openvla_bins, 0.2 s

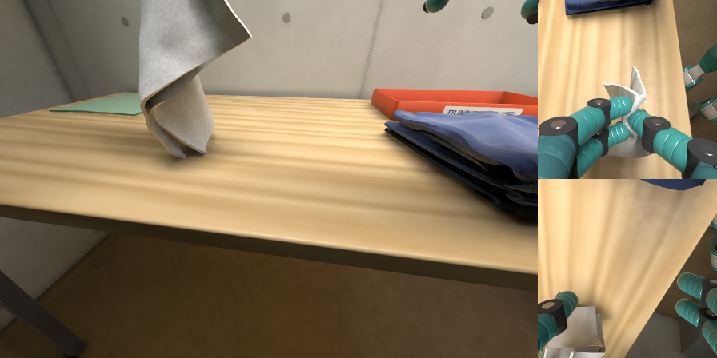R 170 -141 154, -36 70 62, 13 69 -71, 80, tips 0 -49 146, 12 48 146, -12 48 146. L -115 -276 206, 55 76 33, -23 52 -82, 0, tips 0 9 146, 12 -4 147, -12 -4 146. Base. Head -20 32. Camera 149, 0 -85 -53

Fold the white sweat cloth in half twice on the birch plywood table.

128 128 128 128 128 128 162 128 128 128 128 128 128 128 128 128 124 111 115 126 120 117 0 128 128 128 128 128 128 128 128 128 128 128 128 128 128
